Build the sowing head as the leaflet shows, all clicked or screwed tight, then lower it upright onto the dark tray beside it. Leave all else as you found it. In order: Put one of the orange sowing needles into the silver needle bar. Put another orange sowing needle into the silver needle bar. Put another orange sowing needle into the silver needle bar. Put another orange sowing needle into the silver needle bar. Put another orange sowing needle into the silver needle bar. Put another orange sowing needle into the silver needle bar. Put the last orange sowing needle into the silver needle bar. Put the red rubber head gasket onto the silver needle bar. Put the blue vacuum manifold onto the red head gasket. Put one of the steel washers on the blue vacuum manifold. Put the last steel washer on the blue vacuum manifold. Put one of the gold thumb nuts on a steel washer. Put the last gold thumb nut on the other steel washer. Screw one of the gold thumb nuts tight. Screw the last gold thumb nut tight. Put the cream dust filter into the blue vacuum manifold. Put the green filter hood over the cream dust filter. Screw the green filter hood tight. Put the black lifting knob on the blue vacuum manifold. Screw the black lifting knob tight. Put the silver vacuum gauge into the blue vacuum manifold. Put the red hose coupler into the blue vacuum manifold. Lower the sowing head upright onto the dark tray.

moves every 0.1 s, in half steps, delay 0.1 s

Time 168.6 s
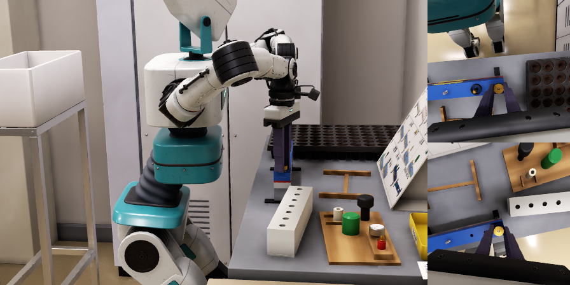C515 R543630671500600500433500426028e510548605 L552630747500600500529500596027e551565822

R500500500500568500500e496484509 L499502502500572500500
R500500500500526500500 L500502500500528500500
hold
hold
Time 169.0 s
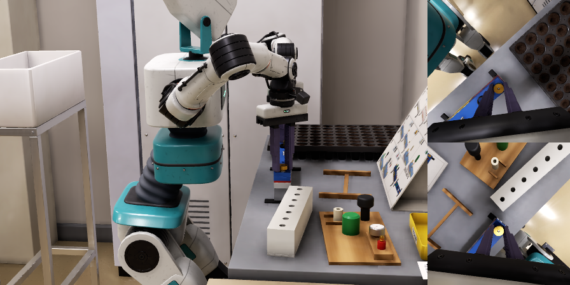C515 R543630671500600500409500459027e510546606 L552630747500600500567500574026e551566822

L500502500500532500500
L500502500500560500500
L500500500500544500500
L500500500
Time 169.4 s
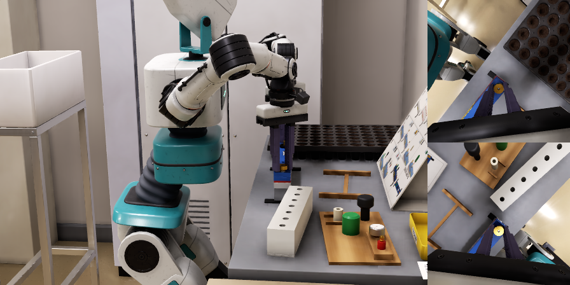C515 R543630671500600500409500460027e510546606 L552630747500600500583500556026e552568822

hold
hold
R501500498500502500511 L500500500500504500512
hold
hold
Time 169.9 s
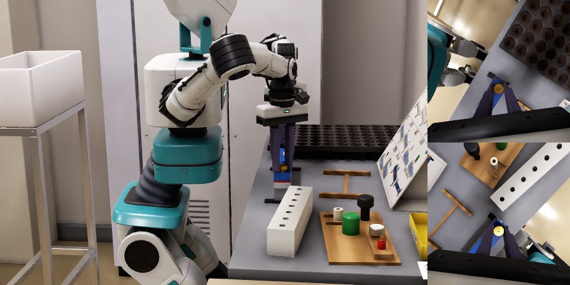C515 R543630671500600500408500460027e510546606 L552630747500600500585500553034e552568822

hold
R500500500
hold
R499492502 L500492500
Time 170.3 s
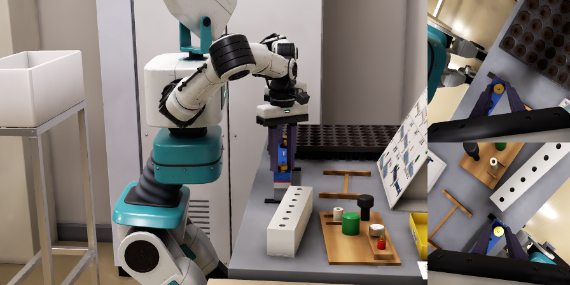C515 R543630671500600500408500461038e510546606 L552630747500600500585500552038e552568822

R500478500 L500474500e496482500
R504464496500496500500 L500452509500494500500e488470505
R509454487500488500500 L502430523500484500500e479464514
R521464470500472500496 L504434551500462500500
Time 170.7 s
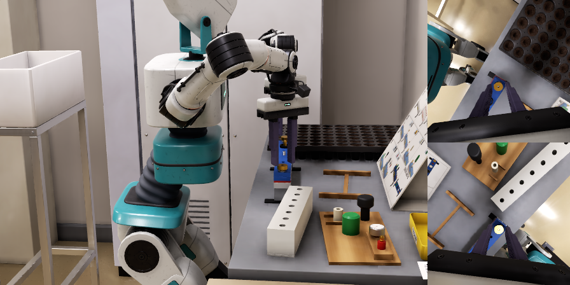C515 R544623670501600500410501457038e507545605 L552620749500600500582500557038e549563824

R538494447499452502500 L505458588500436500500
R553520430499434502500 L509480616502418501500
R562532417500424500500e492548471 L510492628502408501500e412518595
R566536408499418497500e491544478 L507496624502408501500e411522585
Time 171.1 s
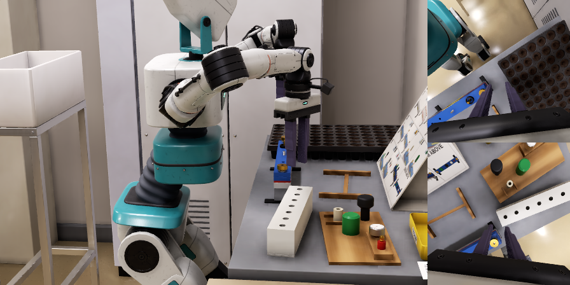C515 R555625655499600501439500421034e505554599 L554614772500600500538500593038e534564843

R567538406499416497500e496540482 L506496617502414501500e415526567
R565538410499420497500e501532489 L506498595502430501500
R559534418498426499500 L506500564502454501500
R548526435496440498500 L504500536503476499500
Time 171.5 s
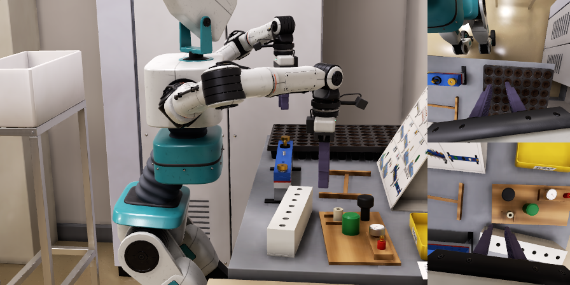C515 R568633636499600501494501400034e505562596 L555613792500600499487501599038e518569854

R532518458497462496500 L502500514503490499500
R518510478499480497500
hold
R503500499498498499500
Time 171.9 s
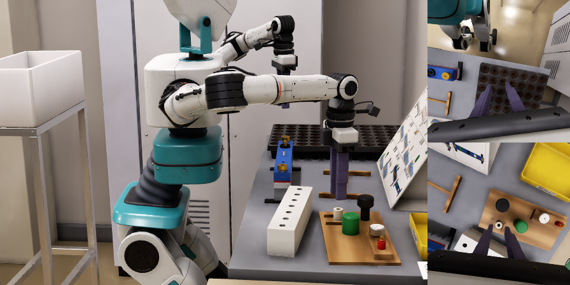C515 R573635630500600500513500401034e506563596 L555613794500600500482500598038e517570855

hold
hold
hold
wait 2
R500512500
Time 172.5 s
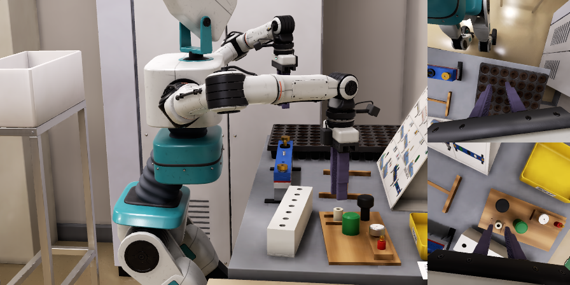C515 R573635630500600499514499401034e506563596 L555613794500600500482500598038e517570855

R500528500e501522494
R500546500
R500554500
R500544500
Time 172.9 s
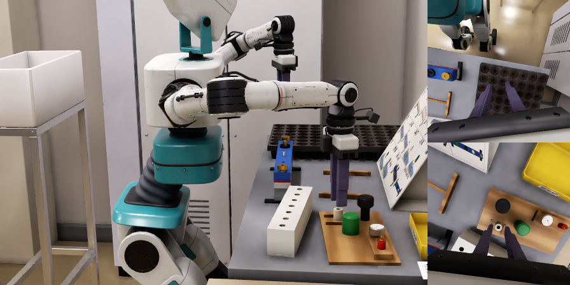C515 R573643630500600499514499401034e507568595 L555613794500600500482500598038e517570855

R500528500503500499500
R500512500
hold
R500500500
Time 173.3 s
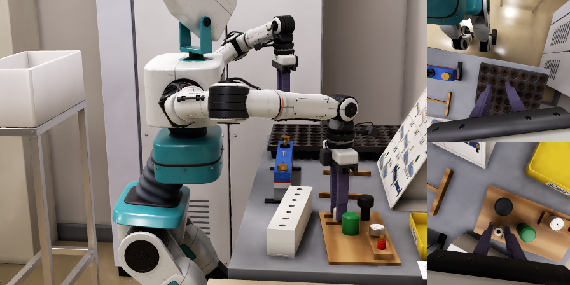C515 R573648630500600501514501401034e507569595 L555613794500600500482500598038e517570855

R500500500498500499466
hold
hold
hold
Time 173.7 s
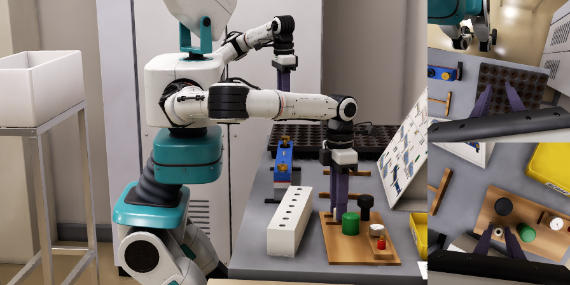C515 R573648630500600500514500401021e507569595 L555613794500600500482500598038e517570855

hold
hold
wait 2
R500484500
R499464502
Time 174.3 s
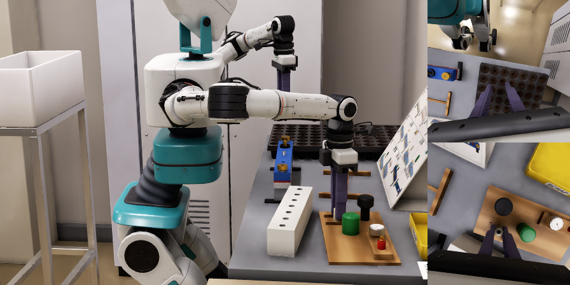C515 R573647630500600500514500401021e507569595 L555613794500600500482500598038e517570855

R497438510500496500500
R495422524502490501500
R486430555499478502500e513466515
R479452586499466502500e525464521
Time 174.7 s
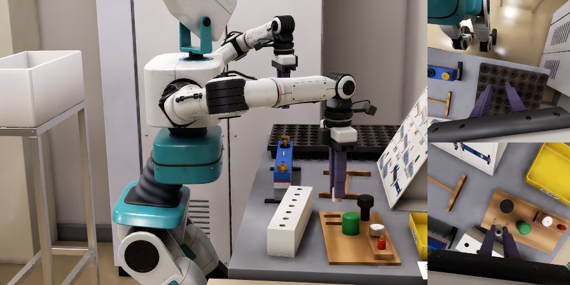C515 R571632636501600500522500403021e507564596 L555613794500600500482500598038e517570854

R476470606499458502500e534466526
R473482616502454501500e543468535
R471486620502454501500e548468542
R471486622502454501500e554468549
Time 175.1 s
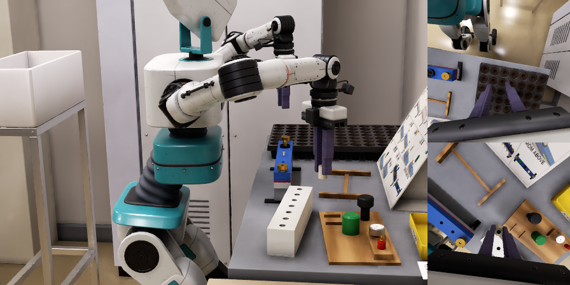C515 R565627661500600499553499415021e516556604 L555613794500600500482500598038e517570854

R471486622502452501500e556468557
R471486622502452501500e556470566
R472486623502452501500e556472575
R472486623502452501500e555476581
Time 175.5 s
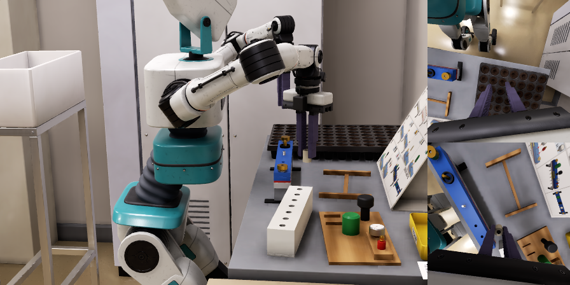C515 R559624688500600498580499440021e529549620 L555613794500600500482500598038e518570854

R472486623504454500500e551478590
R473486621504454500500
R474486614502456501500
R476488602502460501500
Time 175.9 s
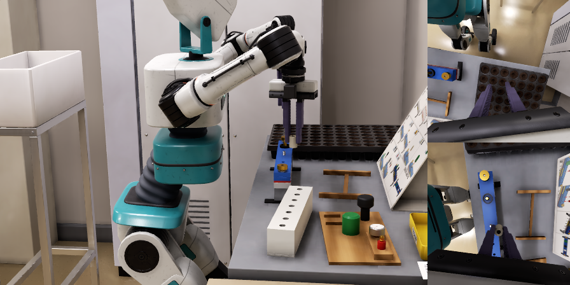C515 R552620714500600499596500472021e540544641 L555613794500600500482500598038e517570854

R483492574503472499500
R491496545503482499500
R496498521
hold
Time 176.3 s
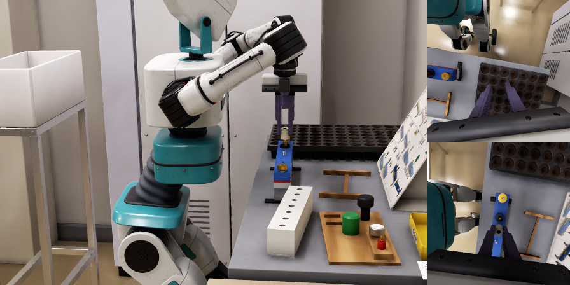C515 R550619725500600500599500487021e542544651 L555613794500600500482500598038e517570854

hold
hold
hold
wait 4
R504502515
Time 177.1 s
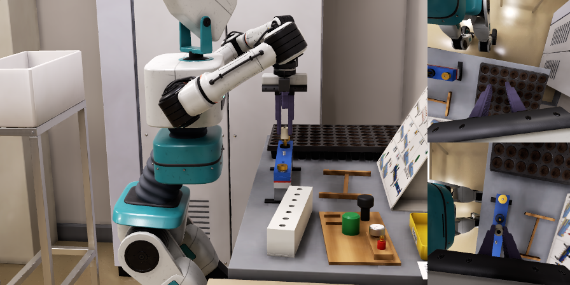C515 R550619725500600500599500487021e542544650 L555613794500600500482500598038e517570855

R505506530
R504514529
R502520519
R503524508
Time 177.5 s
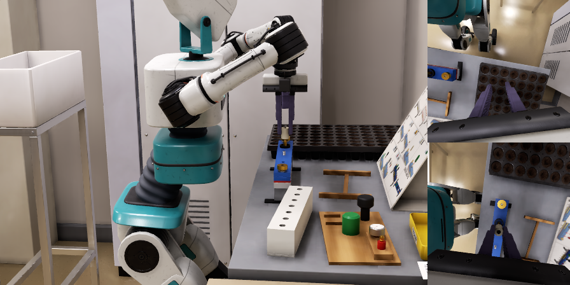C515 R550621730500600500599500487021e544546656 L555613794500600500482500598038e517570855

R501524503
R500522500e503504504
R500520500e501502503
R500512500
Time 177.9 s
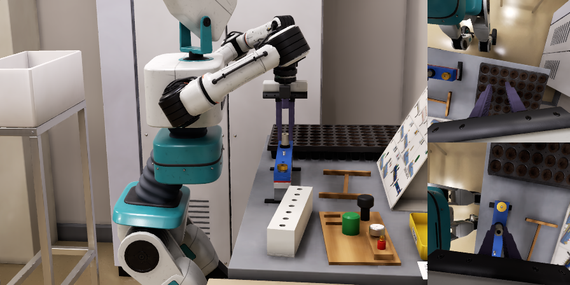C515 R551627731500600500599500487021e545547657 L555613794500600500482500598038e517570855

hold
hold
R500500500499500502514
hold
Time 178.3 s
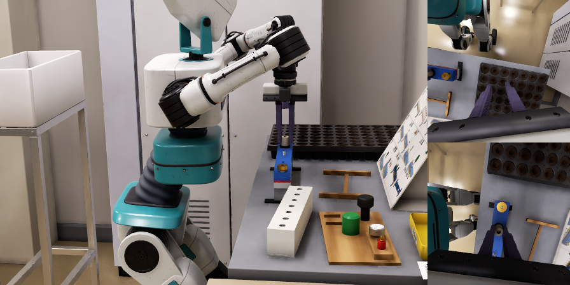C515 R551627731500600500599500487021e545547657 L555613794500600500482500598038e517570854

R500500500500500500500
hold
hold
hold
hold
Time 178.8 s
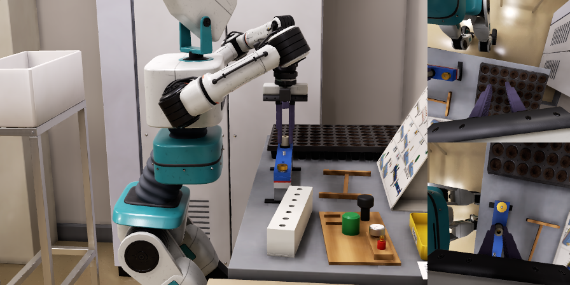C515 R551627731500600500599500487029e545547657 L555613794500600500482500598038e517570854

hold
R500498500
R500486500
R501468498
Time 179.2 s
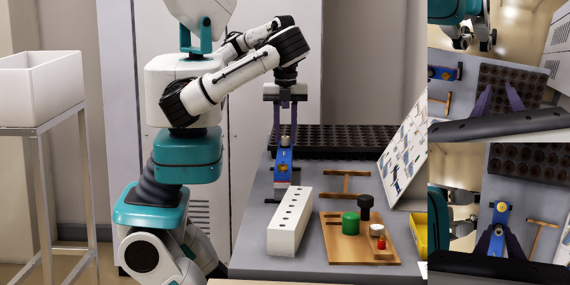C515 R551626731500600500599500487035e545547657 L555613794500600500482500598038e517570854

R503444490500498500500
R504430478500494500518
R512448450500486500500
R517480421500478500500
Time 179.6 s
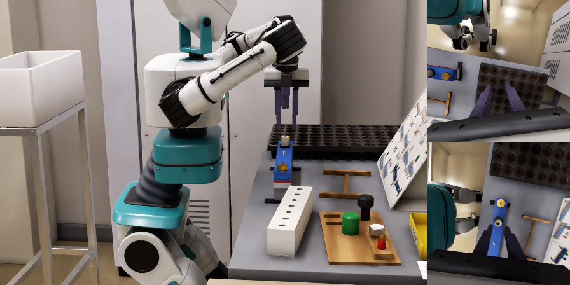C515 R552614725500600500600500492035e542544650 L555613794500600500482500598038e517570855

R522506397500474500500e482520406
R526518386500472500500
R525522383499470502500
R525524383497470501500
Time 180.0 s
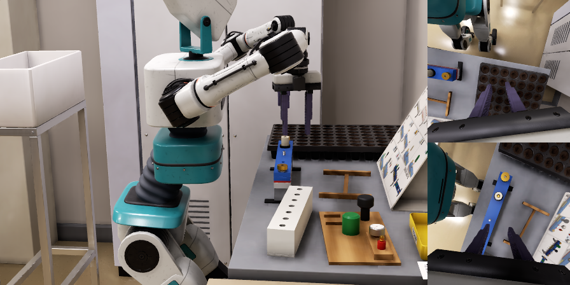C515 R557617701500600501599500514053e537551628 L555613794500600500482500598038e517570855

R525524383498470499500
R526524381498470499500e448538420
R526524381497470501500e445536430
R528522382497470501500e446538437
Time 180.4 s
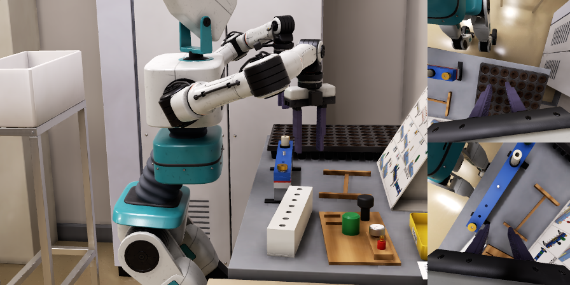C515 R563622675500600501593500536053e526560609 L555613794500600500482500598038e517570855

R527524384498470499500e446536446
R525524383498468499500
R528522382498468499500
R528524382498470499500
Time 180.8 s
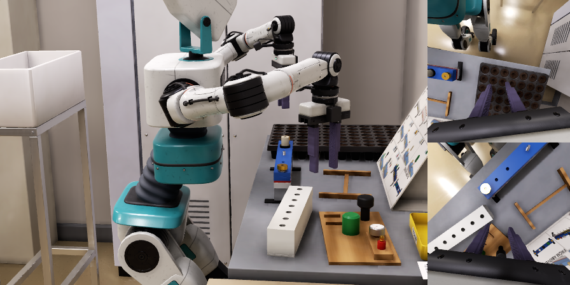C515 R569627649500600501582500557053e513569598 L555613794500600500482500598038e517570855

R528524382498470499500
R527522384498470499500
R526520390498472499500e477512488
R522518402498474499500e487508494
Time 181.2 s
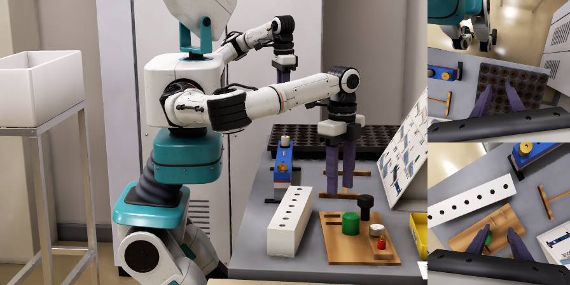C515 R575632623500600501567500574053e506574594 L555613794500600500482500598038e517570855

R518514428498482499500e493504496
R513508457498490499500
R507502481498494499500
R503500495
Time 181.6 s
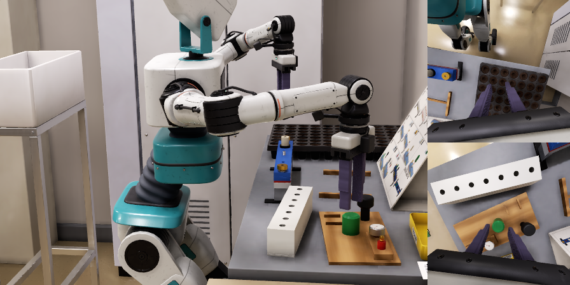C515 R577634612499600501560500580053e505574593 L555613794500600500482500598038e517569855

hold
hold
hold
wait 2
R501514503
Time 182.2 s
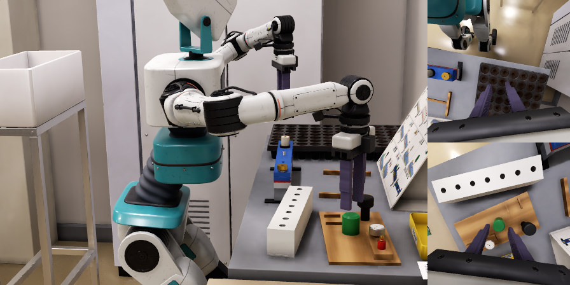C515 R577634612500600500560500580053e505574593 L555613794500600500482500598038e517569855

R501528503
R500544500
R500552500
R500544500
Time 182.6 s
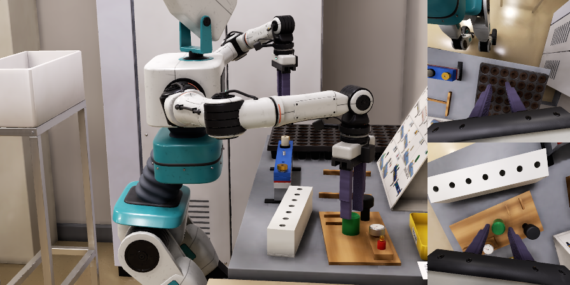C515 R577643612500600500560500580053e505577593 L555613794500600500482500598038e517569855

R500526500
R500512500
hold
hold
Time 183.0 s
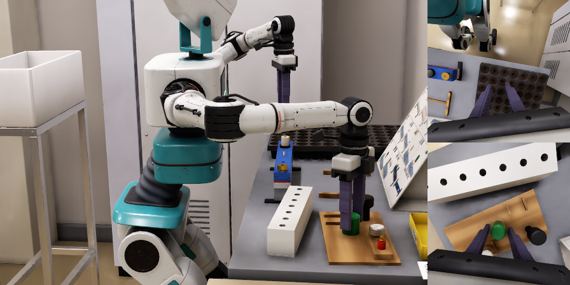C515 R577647612500600500560500580053e505578593 L555613794500600500482500598038e517569855

R500500500500500500460
R500500500500500500460
R500500500500500500460
hold
R500500500500500500460
hold
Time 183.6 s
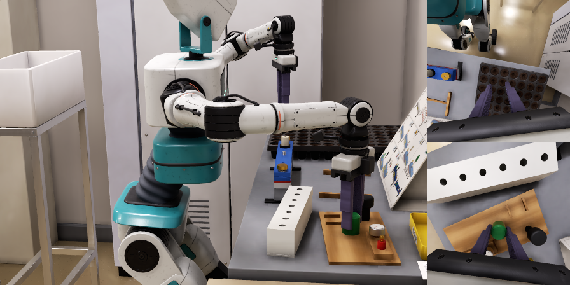C515 R577647612500600500560500580040e505578593 L555613794500600500482500598038e517569855

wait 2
R500484500
R500462500
R499430502
R497408510500496500500
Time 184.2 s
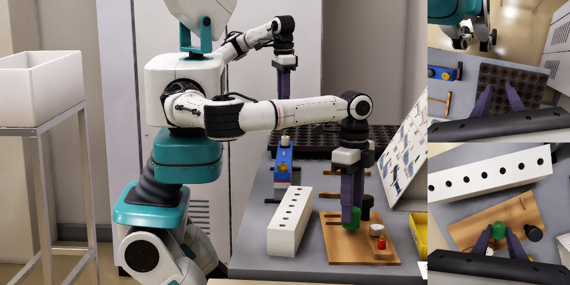C515 R577638612500600500560500580040e505576593 L555613794500600500482500598038e517569855

R492414534500488500500
R487432563500478500500e511468510
R481458591499466502500e521476513
R475480613499458502500e527486513
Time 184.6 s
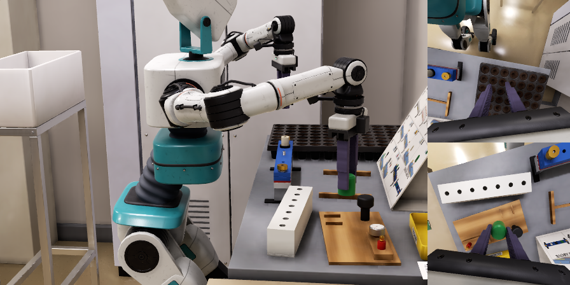C515 R575623625501600500546500589040e507570595 L555613794500600500482500598038e517570854

R472492623502454501500e531482518
R472492623502454501500
R472492623502454501500
R474492623502454501500
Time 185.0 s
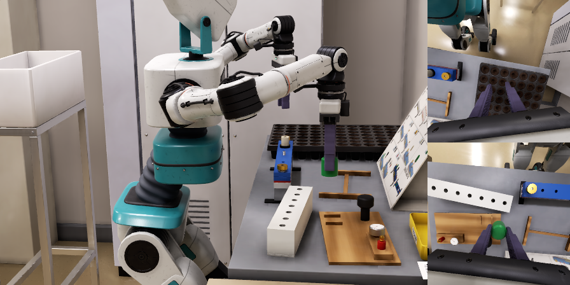C515 R568621652501600499512501599040e516566600 L555613794500600500482500598038e517570854

R474492623502454501500
R472492623502454501500e561470557
R472492623502454501500e561468566
R474490623502454501500e562474573
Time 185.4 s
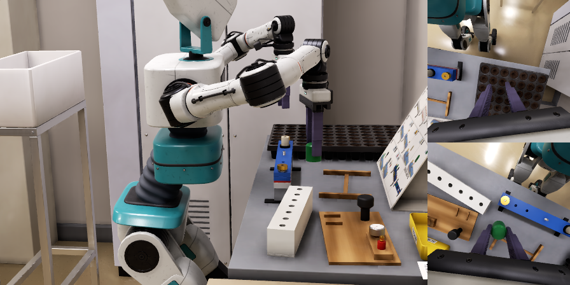C515 R562619679500600499477501597040e529560613 L555613794500600500482500598038e517569854

R474490623502454501500e562480582
R472490623502456501500e555478590
R474492623502456501500e550482597
R475492622503454499500e543486602
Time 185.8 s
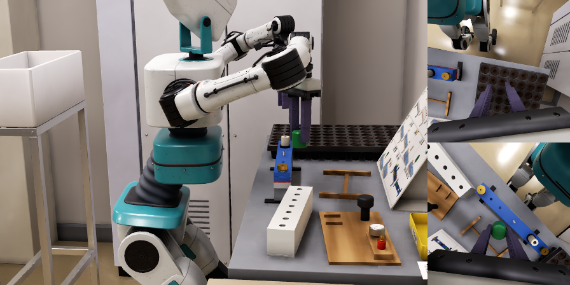C515 R556617706500600499445501584040e542555634 L555613794500600501482500598038e518570854

R474492614503456499500e535490600
R478492603502462501500e525492593
R485494575502474501500
R491496545503484499500
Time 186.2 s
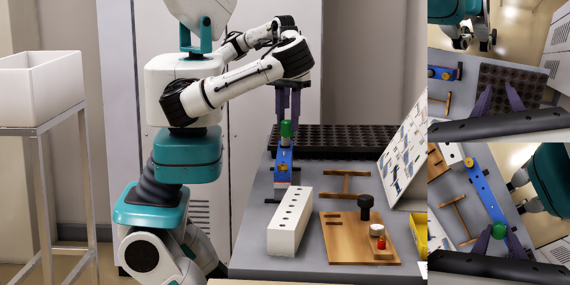C515 R551616728499600499424500565040e548553654 L555613794500600500482500598038e517569854

R497498519503492499500
hold
R500500500
hold
hold
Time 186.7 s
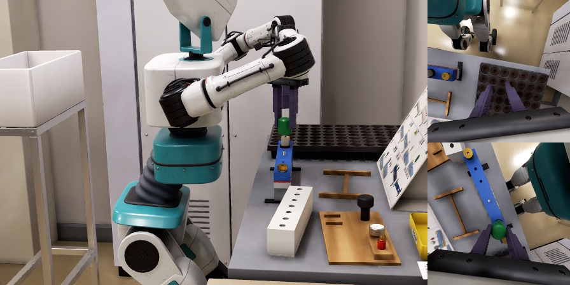C515 R550616731500600500422500562040e548554656 L555613794500600500482500598038e517569855

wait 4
R500510500
R500524500
R500534500
R502538501
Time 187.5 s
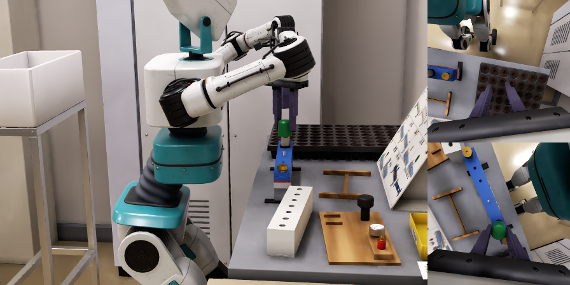C515 R550619731500600500422500562040e549556656 L555613794500600500482500598038e517569855

R500534500
R500526500
R500512500
hold
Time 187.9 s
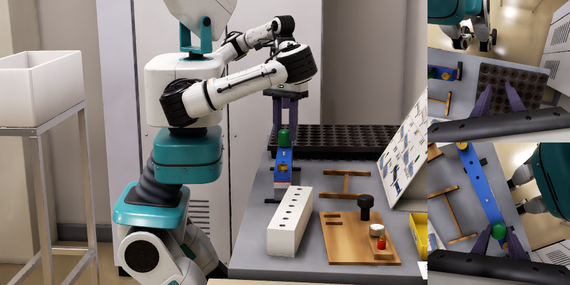C515 R551625731500600500422500562040e550558656 L555613794500600500482500598038e517569855

hold
R500504500500548500500
R502504501500598500500e489472504
R502504501498616499500
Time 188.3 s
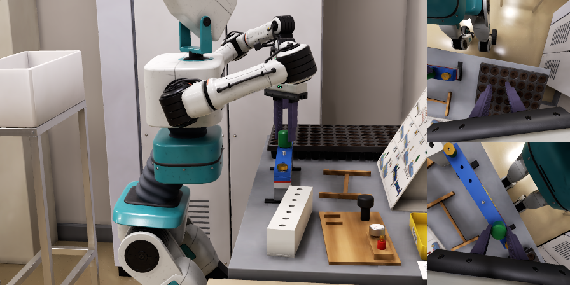C515 R551625731500600500449500586040e549556656 L555613794500600500482500598038e517570855

R500504500498618499500
R500504500498618499500
R500504500498618499500e485466508
R500504500498618499500
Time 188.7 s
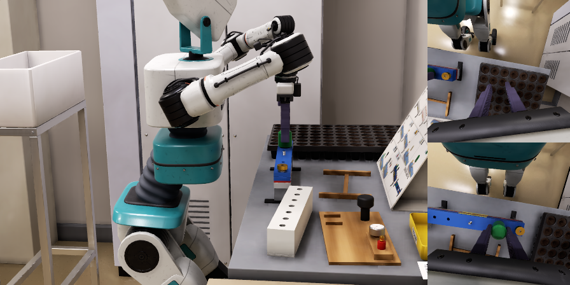C515 R551625731500600500534500594040e546549656 L555613794500600500482500598038e517570855

R499504502500618500500
R501504503500618500500e480464513
R501504503500618500500
R501504503500618500500
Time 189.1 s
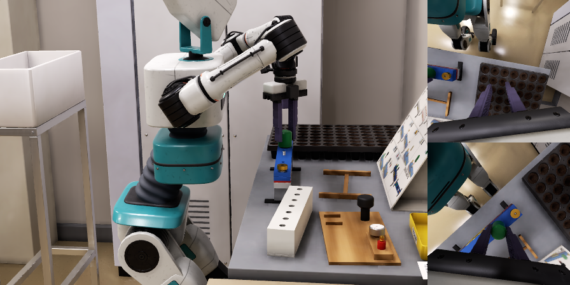C515 R551625730501600500595499533040e542541658 L555613794500600500482500598038e517570855

R501504503500618500500e475462519
R501504503500618500500
R501504503500618500500
R501504503500618500500e468462524
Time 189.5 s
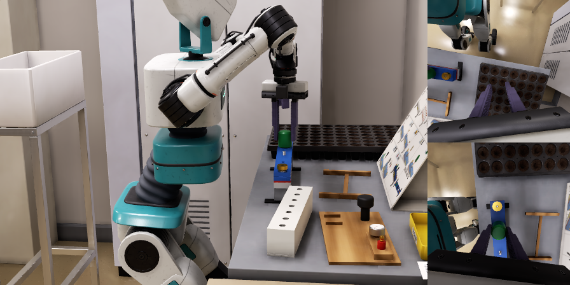C515 R550625730501600500585499447040e536533661 L555613794500600500482500598038e517569855

R503504504500618500500
R503502504502616501500
R503502504500616500500e460464531
R503502504500618500500
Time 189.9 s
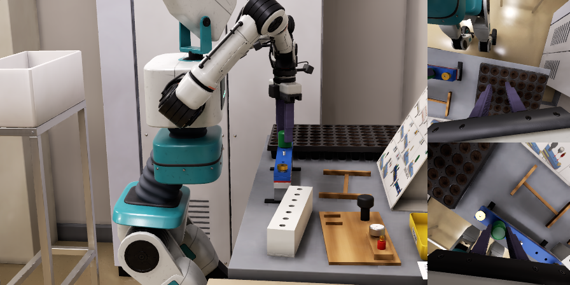C515 R550626731500600499513499401040e528525667 L555613794500600500482500598038e517570855

R503502504501618498500
R504502502501618498500
R504502502501610498511e470482528
R504500502501568498500
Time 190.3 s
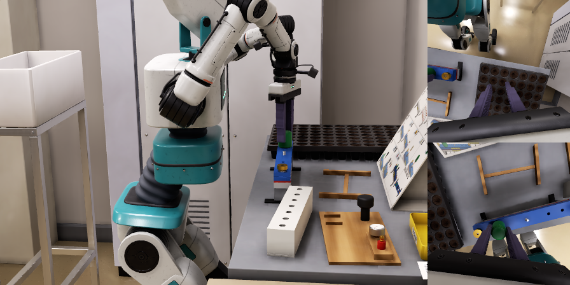C515 R550626731500600500433500426040e520520674 L555613794500600500482500598038e517570854

R504500502500524500500
hold
hold
R500500500501500498500
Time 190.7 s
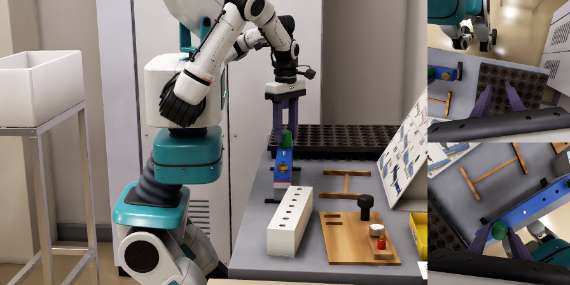C515 R551626731500600500425499434051e520520674 L555613794500600500482500598038e517570854

R500500500501492498500
R500500500500450500500
R498500499500406500500
R500500500500388500500
